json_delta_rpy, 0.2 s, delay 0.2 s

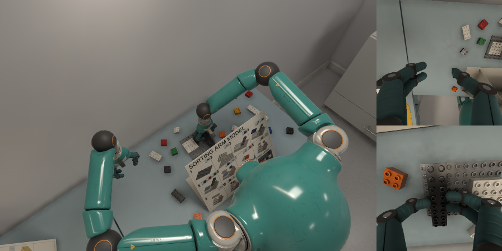R 481 -36 830, 1 1 -100, 5 100 1, 26, tips 0 -24 128, 12 19 129, -12 19 129. L 462 365 1064, 0 0 -100, -1 -100 0, 49, tips 0 34 145, 12 -32 146, -12 -32 146. Base. Camera 4 304 1932, 46 -24 -86, -59 -80 -9

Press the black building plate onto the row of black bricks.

{"right": {"position": {"x": 1.0, "y": 0.3, "z": -3.0}, "grip": 0.08}}
